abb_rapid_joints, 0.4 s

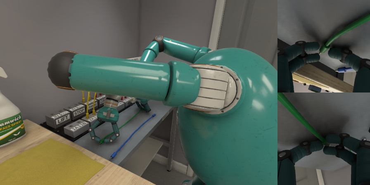R joints 120 38 -111 113 -86 84 -59, 393 -151 858, 4 -51 -86, 89 -37 26, 1, tips 0 -9 129, 12 12 131, -12 6 130. L joints 105 53 -98 114 -93 96 -61, 402 223 857, -5 50 -86, -82 -52 -25, 14, tips 0 16 129, 12 -15 131, -12 -14 130. Torso joints 443. Base. Camera 27 624 1262, 44 -84 -33, -88 -47 3
T_ROB_R: MoveAbsJ [120.1,38.1,-111.2,112.9,-86.0,84.4,-59.3], vmax, fine, tool0;
T_ROB_R: g_MoveTo 1.0;
T_ROB_R: Set_thumb [0.0,-9.3,129.3];
T_ROB_R: Set_index [11.5,11.7,131.3];
T_ROB_R: Set_middle [-11.5,5.9,129.6];
T_ROB_L: MoveAbsJ [105.3,52.8,-98.0,114.0,-93.4,96.3,-60.5], vmax, fine, tool0;
T_ROB_L: g_MoveTo 14.0;
T_ROB_L: Set_thumb [0.0,16.4,129.5];
T_ROB_L: Set_index [11.5,-15.4,130.9];
T_ROB_L: Set_middle [-11.5,-14.0,130.0];
Set_torso [442.8];
Set_base [0.0,0.0,0.0];

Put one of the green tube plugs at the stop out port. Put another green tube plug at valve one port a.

T_ROB_R: g_MoveTo 0.0;
T_ROB_R: Set_thumb [0.0,2.7,120.3];
T_ROB_R: Set_index [11.5,-7.3,115.3];
T_ROB_R: Set_middle [-11.5,10.8,133.5];
T_ROB_L: MoveAbsJ [105.2,52.4,-97.9,113.7,-93.4,96.3,-60.5], vmax, fine, tool0;
T_ROB_L: g_MoveTo 15.6;
T_ROB_L: Set_thumb [0.0,16.2,129.5];
T_ROB_L: Set_index [11.5,-16.3,130.8];
T_ROB_L: Set_middle [-11.5,-15.9,131.0];
Set_base [0.0,-0.1,0.0];
